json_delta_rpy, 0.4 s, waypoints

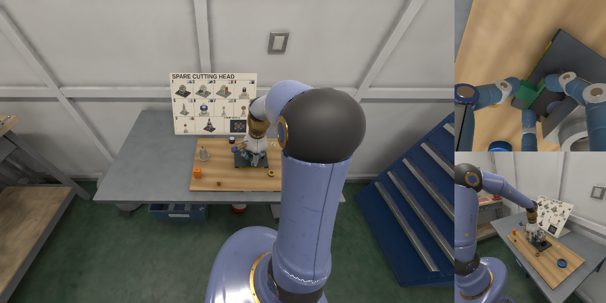R 466 18 81, 3 -2 -100, 100 -5 3, 34, tips 0 -20 145, 22 13 146, -25 13 146. Base. Camera 18 147 647, 66 -3 -75, -5 -100 0

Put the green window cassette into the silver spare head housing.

{"arm": {"position": {"x": -0.2, "y": -0.7, "z": 0.6}, "rotation": {"roll": 0.9, "pitch": 1.0, "yaw": 0.0}, "grip": 0.26, "thumb": {"thumb_x": 0.0, "thumb_y": -2.2, "thumb_z": 0.6}, "index": {"index_x": 1.3, "index_y": 1.2, "index_z": 0.3}, "middle": {"middle_x": -2.1, "middle_y": 1.3, "middle_z": 0.5}}, "base": {"forward": 0.1, "left": 0.2, "turn_left": 0.0}}
